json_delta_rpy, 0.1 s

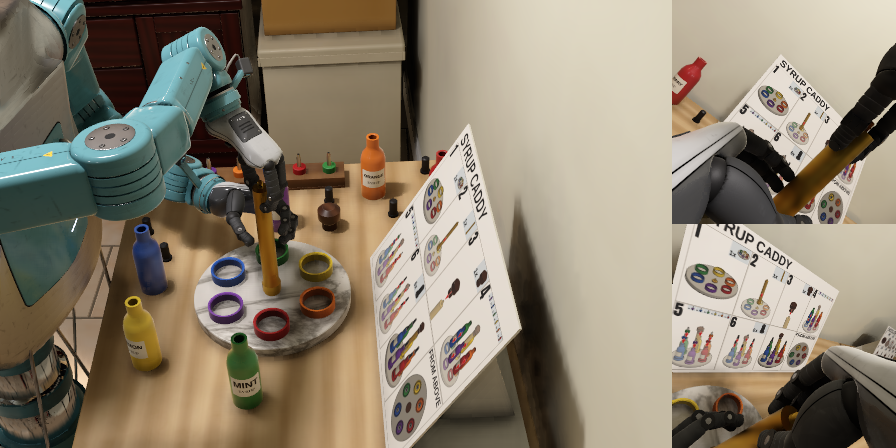R 422 118 210, 1 0 -100, 84 -55 1, 16, tips 17 29 124, 22 59 125, 3 60 126. L 416 120 133, 48 -87 -5, -87 -48 0, 36, tips 15 -21 124, 21 -72 125, 4 -72 125. Base. Camera 789 -874 1026, -20 74 -64, 97 23 -4

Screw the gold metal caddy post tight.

{"right": {"grip": 0.20, "thumb": {"thumb_x": -0.1, "thumb_y": -1.4, "thumb_z": 0.1}}, "left": {"grip": 0.38}}
